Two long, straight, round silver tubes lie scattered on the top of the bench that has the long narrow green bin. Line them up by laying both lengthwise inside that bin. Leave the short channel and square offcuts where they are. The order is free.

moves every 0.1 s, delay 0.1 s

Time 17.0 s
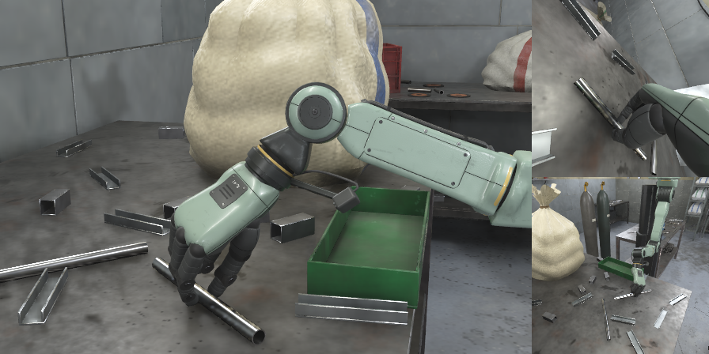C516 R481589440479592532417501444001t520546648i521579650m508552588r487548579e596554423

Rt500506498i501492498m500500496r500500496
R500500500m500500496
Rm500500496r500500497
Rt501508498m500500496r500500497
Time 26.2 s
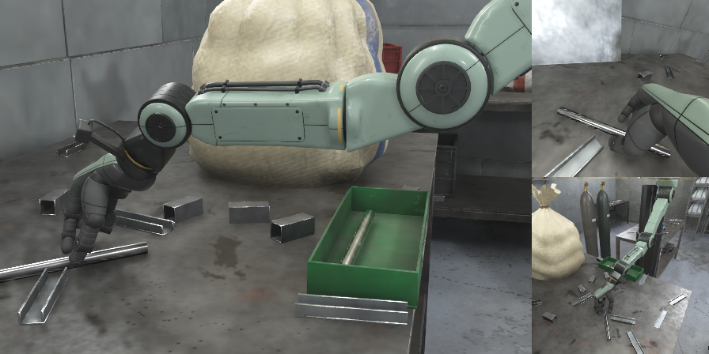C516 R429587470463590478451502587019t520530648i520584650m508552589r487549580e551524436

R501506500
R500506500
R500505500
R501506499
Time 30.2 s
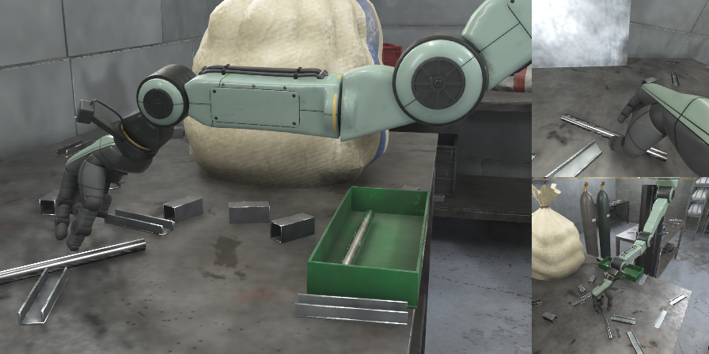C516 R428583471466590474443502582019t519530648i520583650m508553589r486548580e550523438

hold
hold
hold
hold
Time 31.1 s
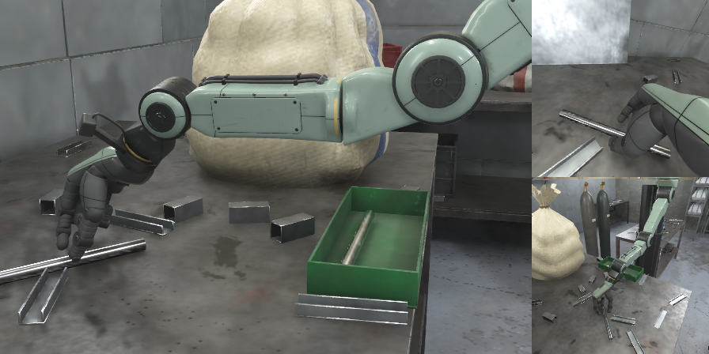C516 R428585470466590475443502582019t519530648i520583650m508553589r486548580e550523438

R500506500
R500505500
R500505500
R501506500
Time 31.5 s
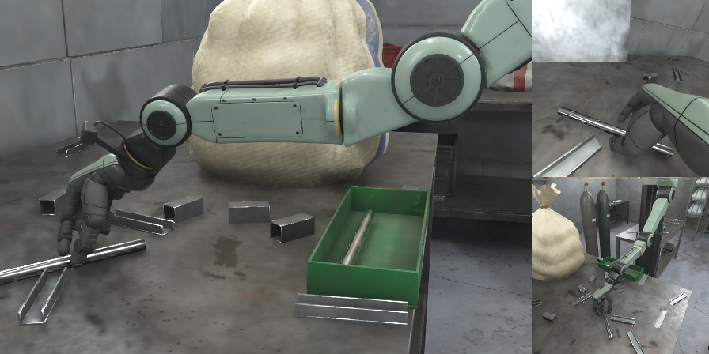C516 R429588471466590475443502582019t519529648i520583650m508553589r486548580e550522438

R500505500
R500506500
R501507499499499500500
R499501500500500500500
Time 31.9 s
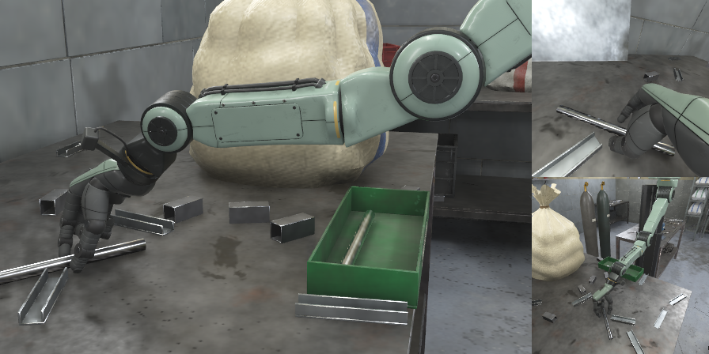C516 R428589471465590475443501582019t520529648i520582650m508553589r486548580e549521439

R500500499
R500501499
hold
hold
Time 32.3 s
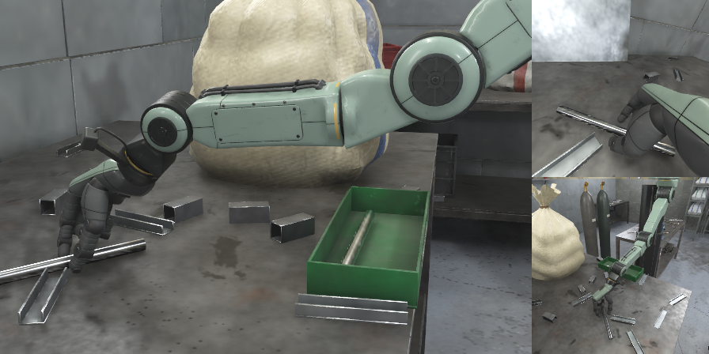C516 R428589471465590475444501583019t520529648i520583650m508553589r486548580e550522439

hold
hold
Rt500503500i500496500
R501500499499499500500t500505500i500495500
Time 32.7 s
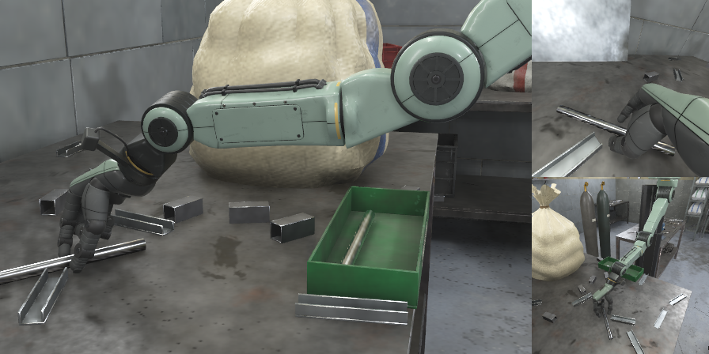C516 R428589471465590475444501583019t520529648i520583650m508553589r486548580e550522439

hold
Rt500504500i501494500
Rt500503500i501495500
Rt500503500i501495500
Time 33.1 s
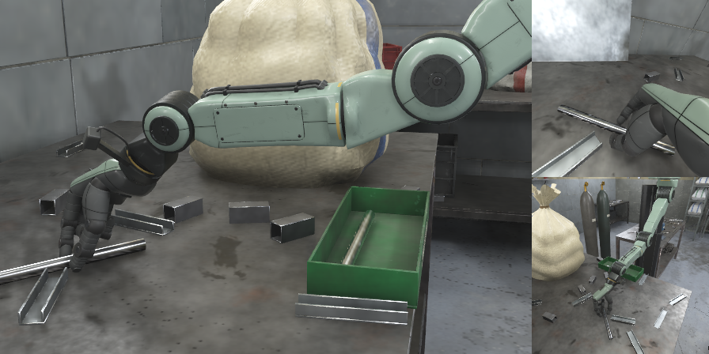C516 R429589470465590474443502582011t520535648i521577650m508553589r486548580e550522439

Rt499503500i500495500
Rt499503500i500495500
Rt500504500i500499500
Rt501504499i501494498r500500499
Rt501513496i502485495m500500497r500500497
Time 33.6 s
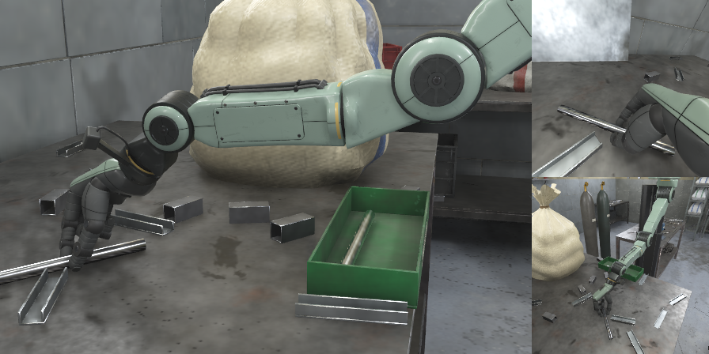C516 R429589470465590474443502582005t520538649i521573650m508553589r486548580e550522439

Rt502522492i504476491m500499496r500500496
Rt502524491i504475490
Rt501516495i503483494m500500496r500500496
Rt501509498i502490497m500500496
Rm500500496r500500497
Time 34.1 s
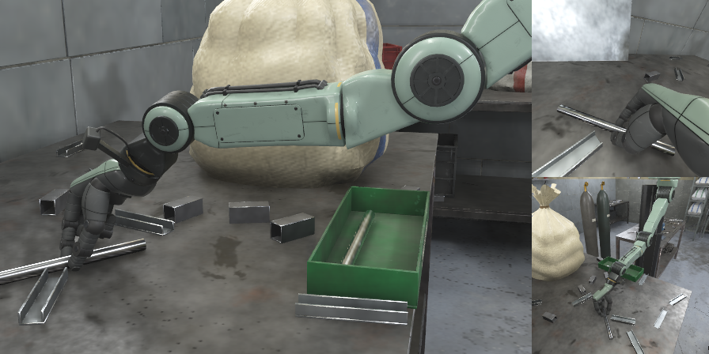C516 R429589470465590474443502582003t520539648i521571650m508552585r486548576e550522439

Rt501510497m500500496r500501497
Ri502489496m500500496r500501497
hold
R500495500t501511497m500500497r500501497
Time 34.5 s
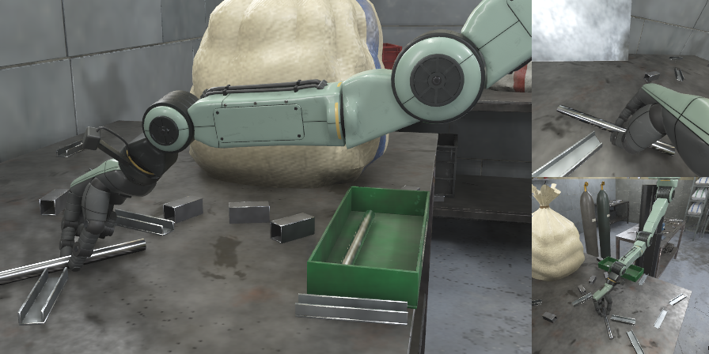C516 R429589470465590474443502582004t520538648i522571650m508552579r486549571e550522439

R500489500
R500479500m500501498r500501498
R500470500r500502498
R506465501500499500500t502513496i501487496m500501499
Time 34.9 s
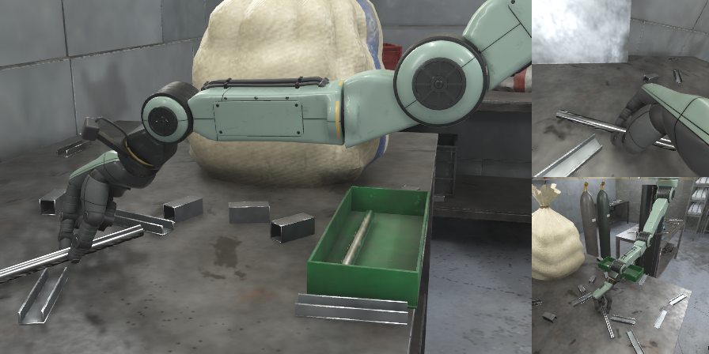C516 R429583470465590474443502582005t519538648i522571650m508553577r486550568e552524438

R515466502500497500500t502516495i502484495
R523471502500496500500t503518494i503482494
R534481504500494500500t503521493i504479492
R543492506500492501500t504525491i504475489
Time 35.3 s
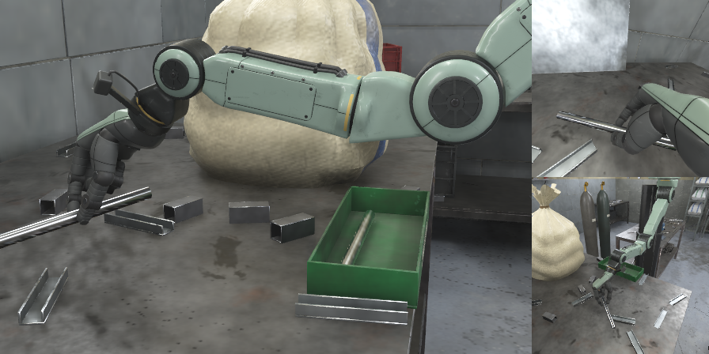C516 R436569471466590473440501580004t519539648i522571650m508554576r486552567e560532438

R549498506500491501500t504525491i504474489
R552500506500490501500
R553500507500490501500
R554501507500490501500t508525491i489477489
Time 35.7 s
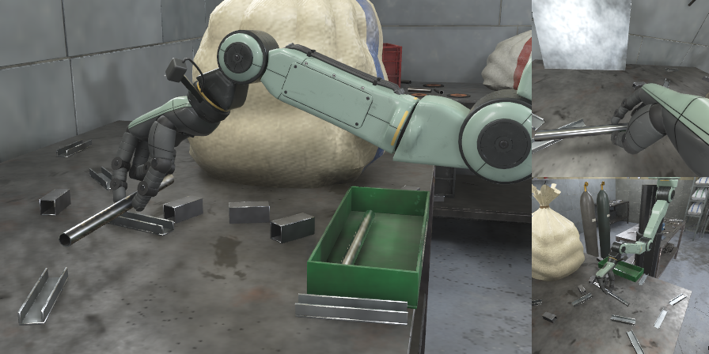C516 R458568474468590470430498571000t518550645i534558646m508554576r486552567e578544439

R554502507500490500500t504511496i493493497
R554502507500490500500t502486505i491515505m500499506r500498506
R537501504500493500500t506490505i496509504m499499514r500496513
R514501501t507494505i498506504
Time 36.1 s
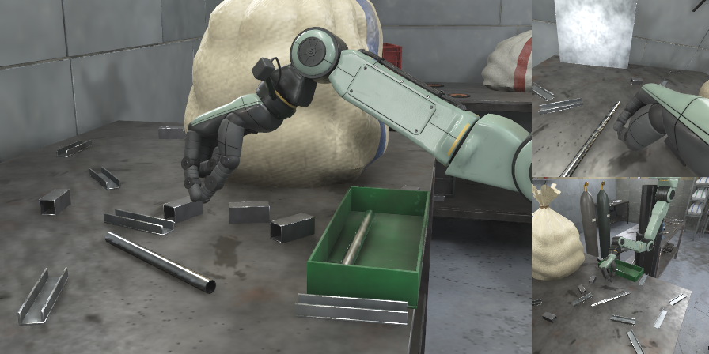C516 R481568477470590467421496561000t513550645i523561648m508553579r486551570e593551437

R501501500
Rt501504501i501495500m500500502
Rt501505500
Rt501509497i502489496m500500498r500500499
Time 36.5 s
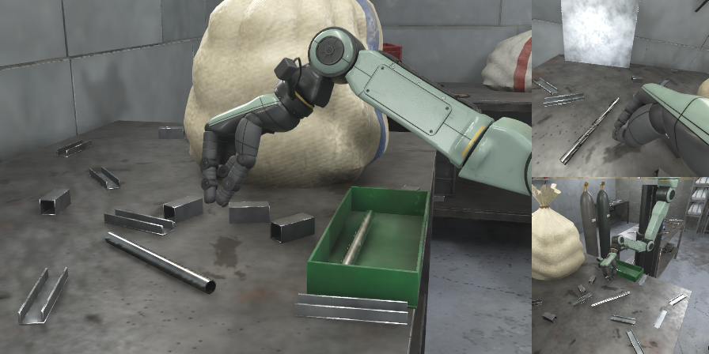C516 R482568477471590466420497560000t519547649i522564651m507552590r486548580e592551438

R500499500t502514495i503484494m500500497r500501497
R495500498502498500500t501506497i501493497m500500498r500501498
R490500496503495500500t500491499i498511500m500500501r501500500
R488500496505492500500t500480500i497521501r500500502
